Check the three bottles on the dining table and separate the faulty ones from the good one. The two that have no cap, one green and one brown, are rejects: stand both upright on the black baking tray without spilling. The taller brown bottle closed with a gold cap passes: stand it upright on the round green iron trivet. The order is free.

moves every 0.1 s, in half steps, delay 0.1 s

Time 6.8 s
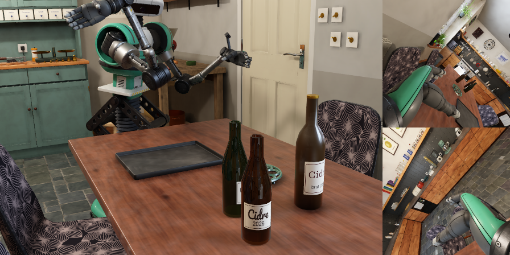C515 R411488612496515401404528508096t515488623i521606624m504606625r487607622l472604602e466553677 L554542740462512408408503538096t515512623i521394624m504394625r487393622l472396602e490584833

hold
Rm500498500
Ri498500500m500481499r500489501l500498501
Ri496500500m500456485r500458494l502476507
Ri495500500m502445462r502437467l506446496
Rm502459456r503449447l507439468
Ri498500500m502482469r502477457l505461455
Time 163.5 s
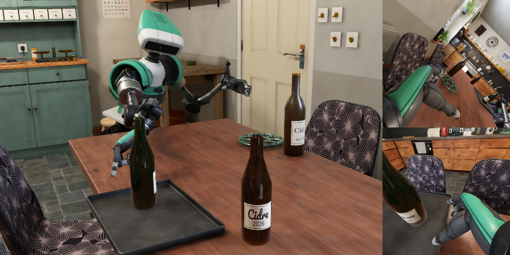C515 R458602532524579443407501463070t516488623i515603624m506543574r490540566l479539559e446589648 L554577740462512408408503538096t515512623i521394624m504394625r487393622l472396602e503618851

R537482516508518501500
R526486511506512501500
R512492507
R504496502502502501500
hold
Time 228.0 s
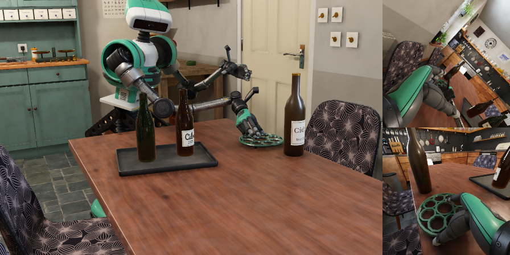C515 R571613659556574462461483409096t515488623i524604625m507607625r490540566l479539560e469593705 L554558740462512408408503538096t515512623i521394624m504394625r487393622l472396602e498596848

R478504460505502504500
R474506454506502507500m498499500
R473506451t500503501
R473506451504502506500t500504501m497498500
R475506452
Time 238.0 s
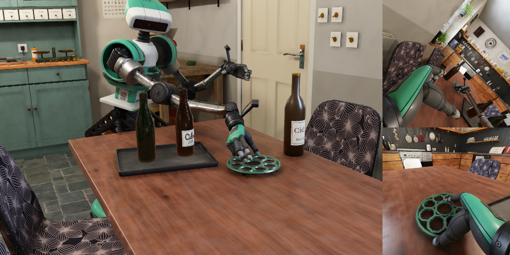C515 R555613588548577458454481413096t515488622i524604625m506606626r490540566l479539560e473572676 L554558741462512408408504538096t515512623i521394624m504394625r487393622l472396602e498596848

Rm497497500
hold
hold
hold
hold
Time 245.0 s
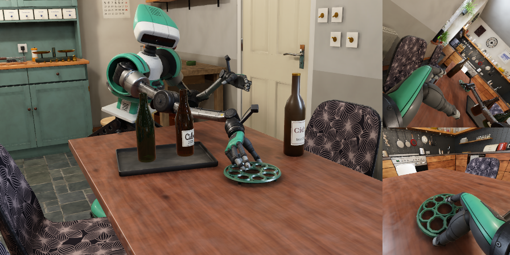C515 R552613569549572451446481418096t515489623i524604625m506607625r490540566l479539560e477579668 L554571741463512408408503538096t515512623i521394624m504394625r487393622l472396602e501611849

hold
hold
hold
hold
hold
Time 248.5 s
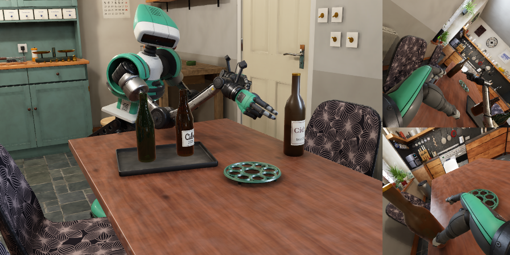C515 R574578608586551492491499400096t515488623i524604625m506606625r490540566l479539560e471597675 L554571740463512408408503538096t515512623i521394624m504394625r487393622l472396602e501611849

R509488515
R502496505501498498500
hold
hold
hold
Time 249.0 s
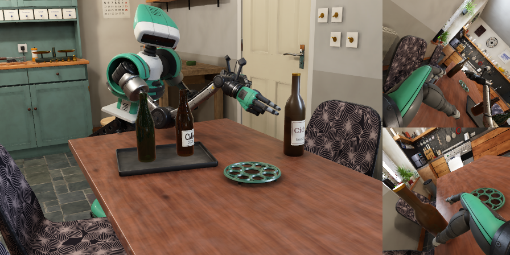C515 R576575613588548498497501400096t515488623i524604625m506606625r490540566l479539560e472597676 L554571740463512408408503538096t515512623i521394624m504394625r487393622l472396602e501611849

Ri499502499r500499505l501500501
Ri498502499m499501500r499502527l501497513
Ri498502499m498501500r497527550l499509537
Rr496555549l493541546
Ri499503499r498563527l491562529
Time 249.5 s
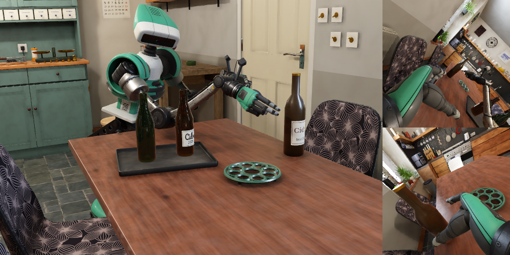C515 R576575613588548498497501400096t515488623i522602625m505607625r488551607l479540587e472597676 L554571740463512408408503538096t515512623i521394624m504394625r487393622l472396602e501611849

Rm499500500r500535507l494551507
Rr501517498l499528494
Rr500507498l501511495
R504502500
R515506500
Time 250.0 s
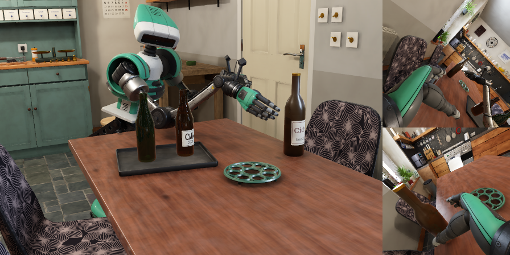C515 R576575612588548498497501400096t515488623i521605624m504607625r487605622l472603603e472597676 L554571740463512408408503538096t515512623i521394624m504394625r487393622l472396602e501611849

R531512498r500501500
R545520498
R554524497
R556526496
R552524496
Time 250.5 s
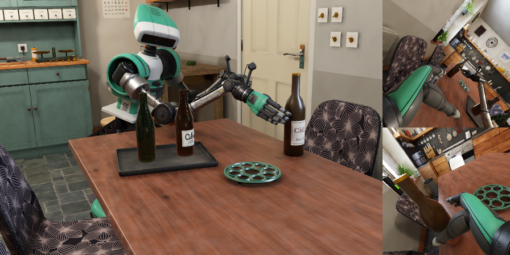C515 R587580612588548498498501400096t515488623i521605624m504607625r487607622l472604602e476593677 L554571740463512408408503538096t515512623i521394624m504394625r487393622l472396602e501611849

R540518498
R524510500
R511504500
hold
hold
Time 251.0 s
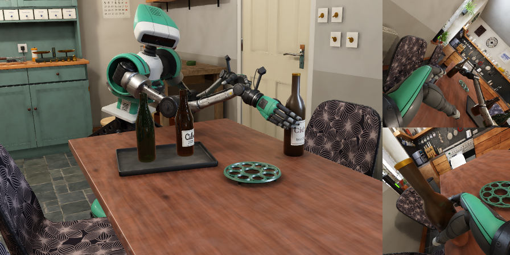C515 R595583612588548498498501400096t515488623i521605624m504607625r487607622l472604602e482586678 L554571740463512408408503538096t515512623i521394624m504394625r487393622l472396602e501611849

Rt500504501i500495501m500495500r500495500l500497502
hold
Rt500505501i500495501m500495500r500495500l500497502
Rt500507500i500495500m500495500r500495500l500497502
Ri500495500m500495500r500495500l500496502
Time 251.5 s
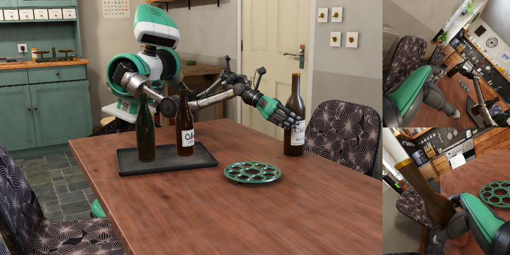C515 R595583612588548498497501400094t515492624i521600625m504602625r487602622l472601604e482586678 L554571740463512408408503538096t515512623i521394624m504394625r487393622l472396602e501611849

Rt499505500i500496500m500495500r500495500l500496502
Rt499506500i500496500m500495500r500495500
Rt500507500i500496500m500495500r500495500l500497501
Ri500496500m500495500r500495500l500496502
Rt500506500i500496500m500495500r500495500
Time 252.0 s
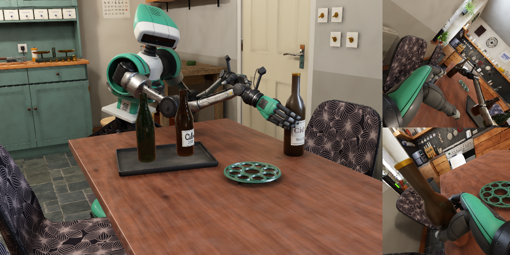C515 R595583612588548498497501400076t515502624i521593626m504594625r487594622l472596607e482586678 L554571740463512408408503538096t515512623i521394624m504394625r487393622l472396602e501611849

Rt500506500i500496500m500495500r500495500l500495502
Rt500505500i500496500m500495500r500495500l500492501
Rt500506500i500498500m500498500r500496500l500495501
Rt501521498i500490500m500495499
Rt502535494i500483499m500491499r500496500
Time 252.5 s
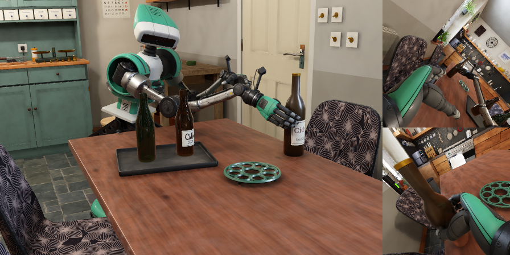C515 R595583612588548498497501400068t515507624i521589625m504590625r487587622l472586609e482586678 L554571740463512408408503538096t515512623i521394624m504394625r487393622l472396602e501611849

Rt503539493i500481499m500489499r501495500
Rt503539492i500479499m500487499l501499500
Ri499478498l501497500
Rt503539491
Rl500499500
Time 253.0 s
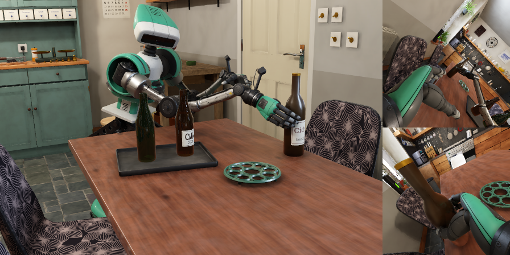C515 R595583612588548498498501400065t515509624i521588625m504589625r488588622l473585609e482586678 L554571740463512408408503538096t515512623i521394624m504394625r487393622l472396602e501611849

hold
hold
hold
R499498497
hold
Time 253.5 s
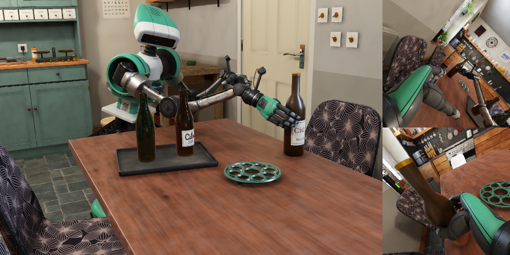C515 R595583612588548498498501400065t515509624i521588625m504589625r488588622l473585609e482586678 L554571740463512408408503538096t515512623i521394624m504394625r487393622l472396602e501611849

hold
R501488498
R499476497
R499458497
R494440498
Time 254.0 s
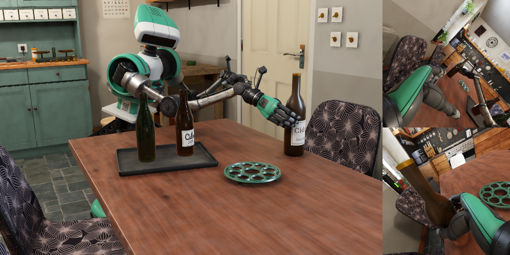C515 R595583611587549498497501400065t513509624i520588625m503589625r487588622l473585609e482585678 L554571740463512408408503538096t515512623i521394624m504394625r487393622l472396602e501611849

R487428494
R479430489t508539491m501486498r500494500
R479448484
R482464486
R488482493
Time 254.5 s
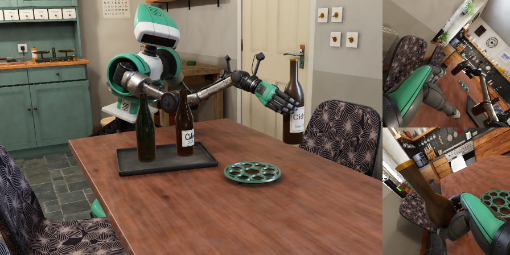C515 R592570608588548498498501400065t512509624i520588625m503590625r487588622l473585609e483580676 L554571740463512408408503538096t515512623i521394624m504394625r487393622l472396602e501611849

R494484499
hold
R496488505t508539491
R495490502498502499500
R487490494498504499500
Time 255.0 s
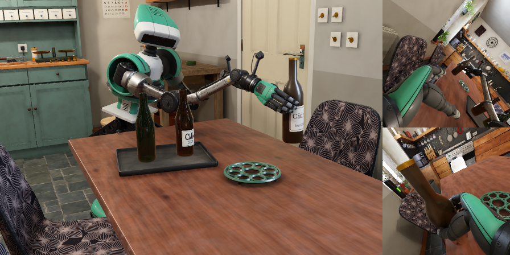C515 R591569607588548498497501400065t513509624i519588625m503589625r486588622l473585609e483579675 L554571740463512408408503538096t515512623i521394624m504394625r487393622l472396602e501611849

R478490486498508499500
R466488472498514499500
R458490462500520500500
R447490451500526500500e486502483
R440488442498530499500
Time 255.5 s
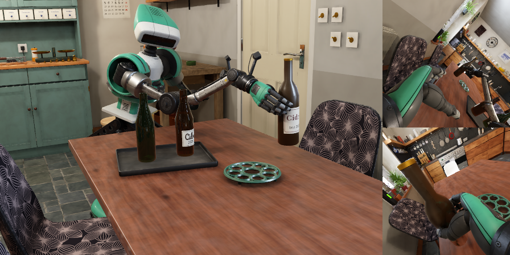C515 R585569599587548487485501401065t514509624i519588625m503589625r486587622l473585609e481581674 L554571740463512408408503538096t515512623i521394624m504394625r487393622l472396602e501611849

R433488434498532499500
R429488432501534498500
R429488432500536500500
R430488430498536499500
R430488430498536499500
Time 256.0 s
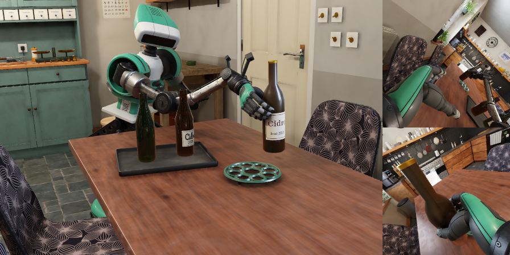C515 R568568579579548461455501411065t514509624i519588625m503589625r486587622l473585609e478579669 L554571740463512408408503538096t515512623i521394624m504394625r487393622l472396602e501611849

R432490431498536499500
R437498438498532499500
R444510448499528502500
R460524465499520502500
R477530482500512500500
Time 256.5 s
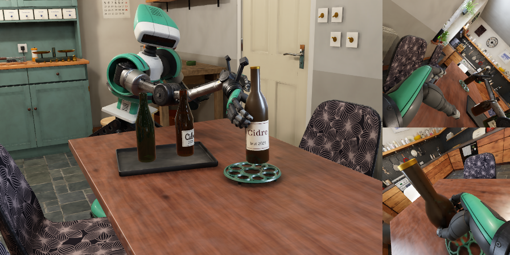C515 R553570561566548442433501426065t514509624i519588625m503589625r486587622l473585609e477570665 L554571740463512408408503538096t515512623i521394624m504394625r487393622l472396602e501611849

R489530495
R493518501
R496512505
R497508503
R498506504
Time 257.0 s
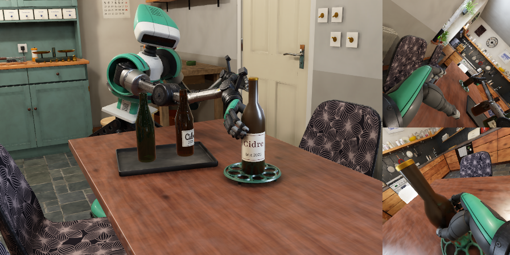C515 R550579558563548438429501429065t515509625i520588625m503589625r486587622l473585609e477570664 L554571740463512408408503538096t515512623i521394624m504394625r487393622l472396602e501611849

hold
hold
hold
R497494501500500500500
hold
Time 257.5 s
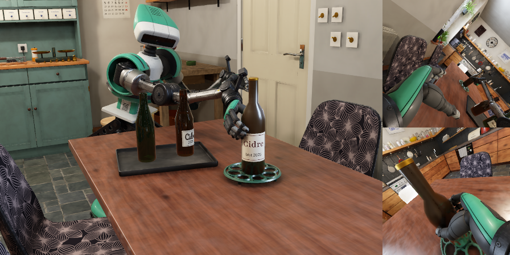C515 R550579558562548438429500429065t516509625i520588625m504589625r487587622l473585609e477570664 L554571740463512408408503538096t515512623i521394624m504394625r487393622l472396602e501611849

hold
hold
R497492503500500500500
Rt503539491r500495500
hold
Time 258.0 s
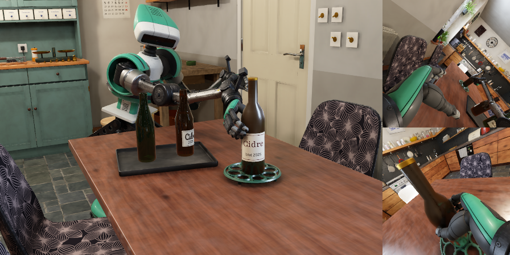C515 R550579558562548438430499429065t516509625i520588625m503589625r487586622l473585609e477570664 L554571740463512408408503538096t515512623i521394624m504394625r487393622l472396602e501611849

hold
Rt502537492i501479498m501488498r501495500
R500498500t501519498i500490500m500494499r500498500
Rt501500500i499500500m500500501r500501500
Rt500499500i500501500m500501500l500501500
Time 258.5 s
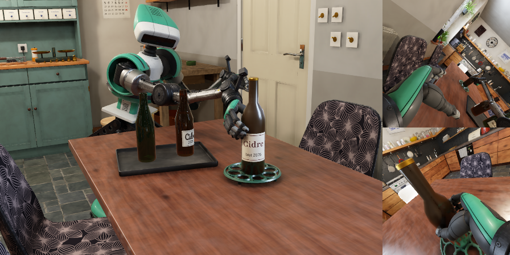C515 R550579558562548438429500429066t516508625i520588625m503589625r487586622l473585609e477570664 L554571740463512408408503538096t515512623i521394624m504394625r487393622l472396602e501611849

Rt500499500i500502500m500502500r500502500l500502500
Rt500499500i500502500m500502500r500503500l501501500
Rt501498500i500503500m500503500r500504500l500502500
Rt500490499i500508500m500508500r500508500l500509498
Rt500487499i501510500m501513499r501511500l499513496
